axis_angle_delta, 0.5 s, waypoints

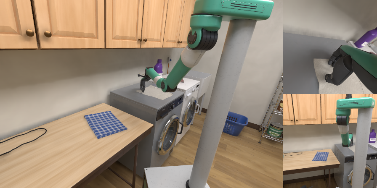R 228 -729 870, 2 0 -100, 0 -100 0, 39, tips 20 29 153, 29 88 154, 6 89 154. Camera 517 780 1393, -17 -92 -35, -99 15 8

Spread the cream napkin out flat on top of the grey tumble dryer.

position: -0.8 0.2 3.2; rotation: -0.43 -0.87 -0.23 0.1; gripper: 4.3; thumb: 0.1 -0.4 0.0; index: 0.0 0.2 0.0; middle: 0.0 0.2 0.0
